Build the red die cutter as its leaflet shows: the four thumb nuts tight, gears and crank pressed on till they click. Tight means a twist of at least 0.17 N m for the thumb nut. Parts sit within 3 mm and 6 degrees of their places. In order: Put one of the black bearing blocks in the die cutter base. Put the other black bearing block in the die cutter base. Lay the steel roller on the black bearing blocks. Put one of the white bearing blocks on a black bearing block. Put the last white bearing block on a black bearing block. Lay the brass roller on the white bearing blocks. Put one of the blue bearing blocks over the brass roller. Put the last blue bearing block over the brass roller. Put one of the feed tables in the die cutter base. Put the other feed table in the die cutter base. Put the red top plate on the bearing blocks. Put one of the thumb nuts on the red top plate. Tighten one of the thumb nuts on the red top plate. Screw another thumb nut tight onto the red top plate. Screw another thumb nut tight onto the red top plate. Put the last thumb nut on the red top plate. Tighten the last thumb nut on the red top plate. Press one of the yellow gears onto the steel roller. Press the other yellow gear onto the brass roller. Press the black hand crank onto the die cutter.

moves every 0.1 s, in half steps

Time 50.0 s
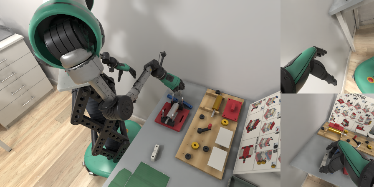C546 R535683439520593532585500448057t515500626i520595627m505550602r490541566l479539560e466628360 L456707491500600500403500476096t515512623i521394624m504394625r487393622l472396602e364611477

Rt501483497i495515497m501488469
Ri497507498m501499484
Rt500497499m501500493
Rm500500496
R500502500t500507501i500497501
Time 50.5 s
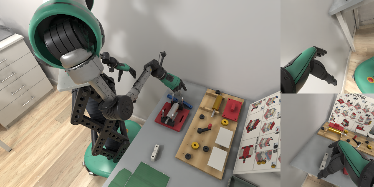C546 R535683439520593532585500448071t515489623i516605624m506544575r490541566l479539560e466628360 L456707491500600500403500476096t515512623i521394624m504394625r487393622l472396602e364611477

R500510500503500500500t500509501i499492501
R499520498t500508501i499490501
R499526498t500504500i500495500
R500528500t500505501i500497501
R501524502t500501500i500499500
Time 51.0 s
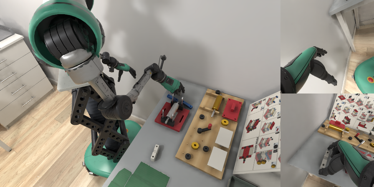C546 R535689439519592533585500448054t515500625i515595626m506544575r490541566l479539560e465628361 L456707491500600500403500476096t515512623i521394624m504394625r487393622l472396602e364611477

R501520502
Re507498502
R500502500i500501500
hold
hold
Rt500503500i500497500
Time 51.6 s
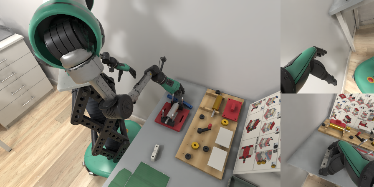C546 R535691439520592533585500448055t515499624i515595625m506544575r490541566l479539560e466628361 L456707491500600500403500476096t515512623i521394624m504394625r487393622l472396602e364611477

R500500500502500499500t500505500i500495500
Rt500505500i500495500
R500500500498500501500t499505500i500495500
R500500500t499505500i500495500
Rt500504500i500495500
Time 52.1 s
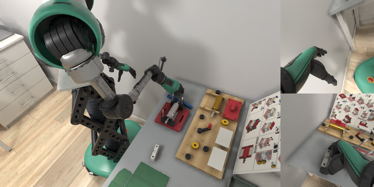C546 R535691439519593533585500448045t515505624i515588625m506544575r490541566l479539560e466628362 L456707491500600500403500476096t515512623i521394624m504394625r487393622l472396602e364611477

hold
R500496500t501510500i501490500m500500497r500500498l500500498
R500482500t501517500i501484500r500500497l501500497
R500464497t501518499i501483499m500500497r500500497
R501440492t500519499i501482499m500500497r500500497l501501497
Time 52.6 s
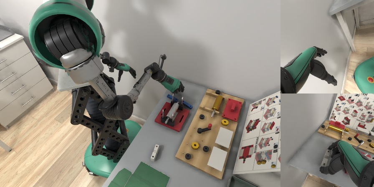C546 R535686438519593533585500448043t515507625i515587625m506544571r490540562l479539557e466628360 L456707491500600500403500476096t515512623i521394624m504394625r487393622l472396602e364611477

R499418483i501481499m500500497r500500497
R497402464m500500497r500500497l500500498e508490453
R496394447t501518499m500500497r500500497l500500498e510486439
R497404428e503480429
R496422414m500500497r500501498l500501498e495476420
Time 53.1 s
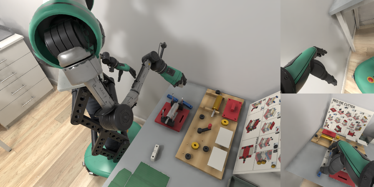C546 R533660425520592533585500448043t515507625i515586625m506544567r490540558l479540553e467625347 L456707491500600500403500476096t515512623i521394624m504394625r487393622l472396602e364611477

R496446414e490472419
R496472424m500500497r500501498l500501498e486472427
R498496440
R501516459500500500500m500501498r499501499l500501499
R501526479
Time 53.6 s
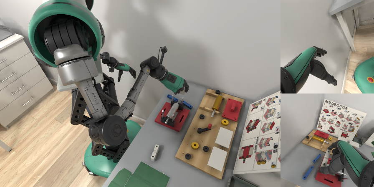C546 R532657408519592533586500448043t515507625i515586625m506544563r490542556l478542551e463619330 L456707491500600500403500476096t515512623i521394624m504394625r487393622l472396602e364611477

R501526492
R502516499
R500506500
hold
hold
R498500501498500501500
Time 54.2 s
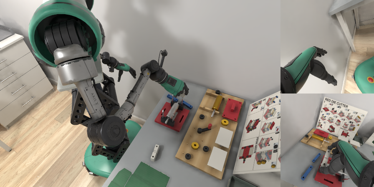C546 R533660408520592533586500448043t515507625i515586625m506545562r490542556l478542551e461619329 L456707491500600500403500476096t515512623i521394624m504394625r487393622l472396602e364611477

R498502501
R498512501497500500500
R500522500
R500516500
hold
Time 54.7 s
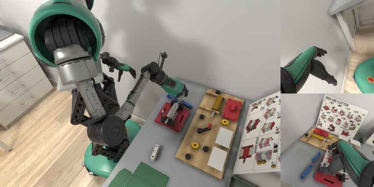C546 R532663408519593531586500448043t515507625i515586625m506545562r490542556l478542551e461619330 L456707491500600500403500476096t515512623i521394624m504394625r487393622l472396602e364611477

hold
R498518501
R498540501
R500554500e497504505
R500556500
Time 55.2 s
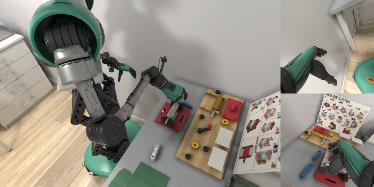C546 R532671408519593531586500448043t515507625i515586625m506545562r490542556l478542551e460620331 L456707491500600500403500476096t515512623i521394624m504394625r487393622l472396602e364611476

R500546500501500502500
R499532498
R499516498500500500500
hold
hold
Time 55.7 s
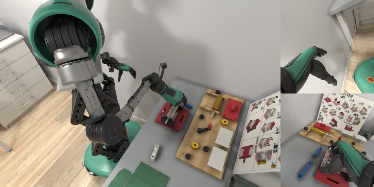C546 R532678408519593532586500448043t515507625i515586625m506545562r490542556l478542551e459621332 L456707491500600500403500476096t515512623i521394624m504394625r487393622l472396602e364611477

Rt501510500i501490500
Rt500501500i500499500
Rt500499500i500501500
Rt500498500i500501500
Rt500498500i500501500
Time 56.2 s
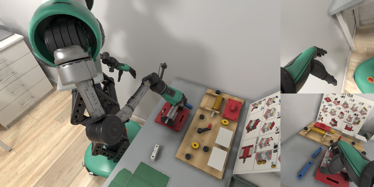C546 R532679408519593531586500448046t515505625i515589625m506545562r490542556l478542551e459621332 L456707491500600500403500476096t515512623i521394624m504394625r487393622l472396602e364611477

Rt500497500i500502500
Rt500495500i500506500m500499504r500499502l500499501
Rt500495500m500498507r500498506l501498505
Ri500503500m500498507l500499504
Rm500500506l501498504
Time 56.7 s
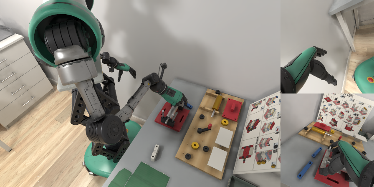C546 R532679408519593531586500448054t515499625i515595625m506543569r490540561l478540555e459621332 L456707491500600500403500476096t515512623i521394624m504394625r487393622l472396602e364611477

R501492502m500501505r500500502l501498503
R501478502r500500502l501499503
R499466496500498500500r500500502
R496458488498492501500r500500502
R491454476497482502500r500500502l500500501
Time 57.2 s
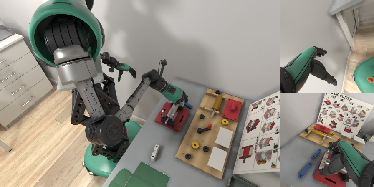C546 R532672407518593532587500451055t515499625i515595625m506544574r490540564l479539558e460619329 L456707491500600500403500476096t515512623i521394624m504394625r487393622l472396602e364611477

R483454460496470501500e510442426
R477458445496460501500
R471468434494450502500
R469474428494444502500
R466484428493442501500
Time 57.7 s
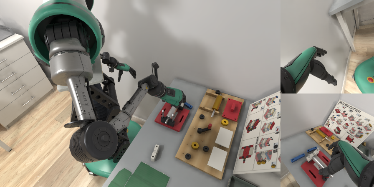C546 R524662392504595531599499488055t515499625i515595625m506544574r490540566l479539559e461594306 L456707491500600500403500476096t515512623i521394624m504394625r487393622l472396602e364611477

R464492429493444501500
R466500428493444501500
R467506426493442501500
R468514424493442498500
R468520424495444497500
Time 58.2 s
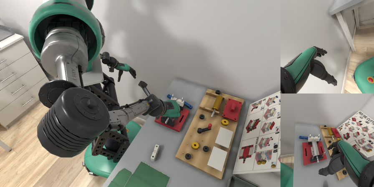C546 R514662373491597522592499540055t515499625i515595625m506544574r490540566l479539559e465559298 L456707491500600500403500476096t515512623i521394624m504394625r487393622l472396602e364611477

R463526425493444498500
R463530427493444498500
R464534429495446497500
R467538432496450495500
R468542441496454495500
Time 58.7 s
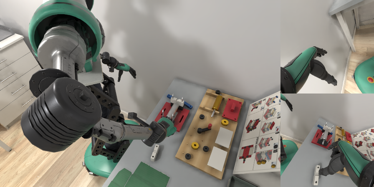C546 R504671353487599511560499580055t515499625i515595625m506544574r490540566l479539559e463555297 L456707491500600500403500476096t515512623i521394624m504394625r487393622l472396602e364611477

R472544451496462495500
R480542462498472497500
R487536474499482498500
R493530488499490498500
R496522495
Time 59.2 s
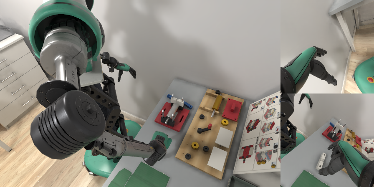C546 R499682344488599506539499592055t515499625i515595625m506544574r490540566l479539559e463562297 L456707491500600500403500476096t515512623i521394624m504394625r487393622l472396602e364611477

hold
hold
hold
R501510502498500501500
R500520500
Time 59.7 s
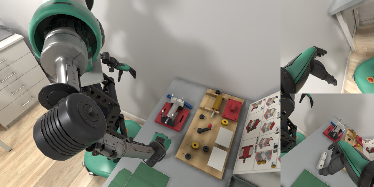C546 R499684344487599505539500592055t515499625i515595625m506544574r490540566l479539559e463564297 L456707491500600500403500476096t515512623i521394624m504394625r487393622l472396602e364611477

R500526500
R500528500
R500526500
R500520500
R500510500
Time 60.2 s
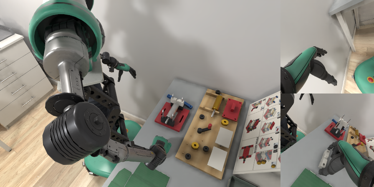C546 R499691344487599505539500592055t515499625i515595625m506544574r490540566l479539559e463571298 L456707491500600500403500476096t515512623i521394624m504394625r487393622l472396602e364611477

hold
hold
R500500500501500502500t500502500i501497500
Rt500504500i501495500
Ri500495500
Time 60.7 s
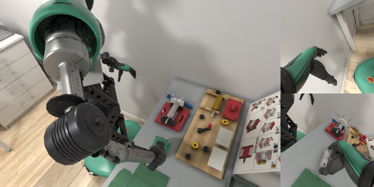C546 R499691344486599506539500592050t515502625i516591625m506544574r490540566l479539559e463571298 L456707491500600500403500476096t515512623i521394624m504394625r487393622l472396602e364611477

Rt500504500i500495500
Rt500504500i500495500
Ri500495500
Rt499500500i500499500
R500496500t500507500i500493500m500500499r500500499l500501499
R500482500t501514500i501486500m500500497r500500497l501501498
R501466502499502498500t501518499i501482499l501501497
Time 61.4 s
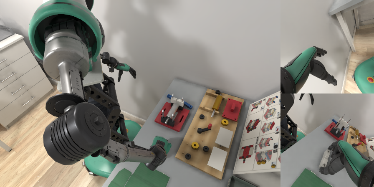C546 R499690344487599506539500592044t515505625i515586625m506544572r490540564l479539558e463570298 L456707491500600500403500476096t515512623i521394624m504394625r487393622l472396602e364611477

R504452512500512500500m500500497r500500497
R509442521500526500500t501519499i501482499m500500497r500500497l501500498
R515438532500540500500m500500497l500500498
R518442539500550500500m500500497r500500497l500500498
R516456533500544500500
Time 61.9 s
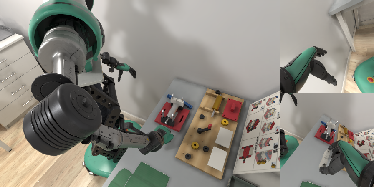C546 R502675350489599509564500577043t515506625i515585626m506544568r490540560l479540554e462556297 L456707491500600500403500476096t515512623i521394624m504394625r487393622l472396602e364611477

R509474521500530500500i501482498m500500497r500501497l500501498
R506482518500522500500
R506484518500520500500m500500497l500501498
R506484518502520499500
R506482518502520499500m500501498r500501499l500501499
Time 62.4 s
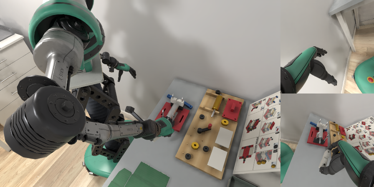C546 R504669356491599511580500560043t515506625i515585625m506544563r490541557l478541552e455557295 L456707491500600500403500476096t515512623i521394624m504394625r487393622l472396602e364611477

R510478523500528500500
R515470539500548503500
R524462553500566500500t500518499r500501499
R525460557499572498500
R525464557499572498500
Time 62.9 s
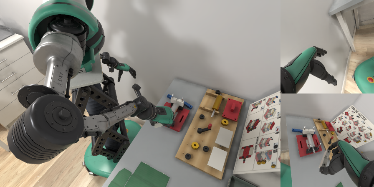C546 R509661366497599514599501516044t515506624i515585625m506545562r490542556l478542551e455562295 L456707491500600500403500476096t515512623i521394624m504394625r487393622l472396602e364611477

R525472557500572500500
R523478555500568500500
R521486549500560500500
R516496543500550500500
R510506533498538501500
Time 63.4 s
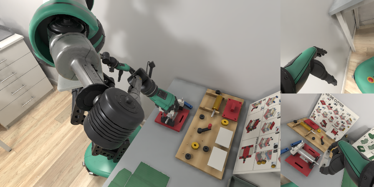C546 R516656380506599514591501458044t515506624i515585625m506545562r490542556l478542551e482571307 L456707491500600500403500476096t515512623i521394624m504394625r487393622l472396602e364611476

R507514522498524501500
R503520510500512500500
R500520503
R500512500
hold
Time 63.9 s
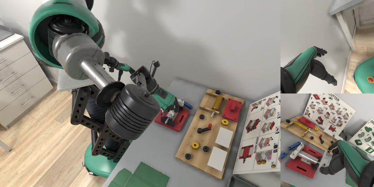C546 R517660382507599513585501448044t515506624i515585625m506545562r490542556l478542551e489575313 L456707491500600500403500476096t515512623i521394624m504394625r487393622l472396602e364611477

R498500501498500501500
hold
hold
R503500500499500498500
R504502502
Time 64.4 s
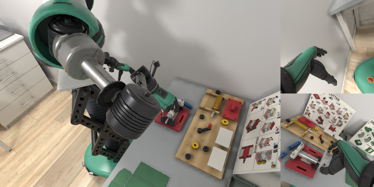C546 R517660383507599512585500448044t515506624i515585625m506545562r490542556l478542551e489576313 L456707491500600500403500476096t515512623i521394624m504394625r487393622l472396602e364611477

R504508502
R501512502
R498514501
R500512500
R500506500
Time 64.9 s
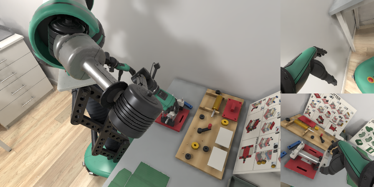C546 R518664383507599512585500448044t515506624i515585625m506545562r490542556l478542551e490577315 L456707491500600500403500476096t515512623i521394624m504394625r487393622l472396602e364611477

R500502500
hold
hold
R500518500
R500538500
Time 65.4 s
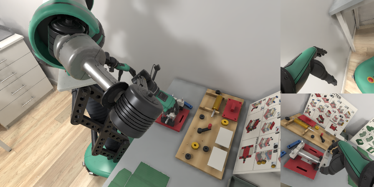C546 R517667383507599512585500448044t515506624i515585625m506545562r490542556l478542551e490578315 L456707491500600500403500476096t515512623i521394624m504394625r487393622l472396602e364611477

R500550500e513520523
R501554502
R501546502
R500532500
R500516500
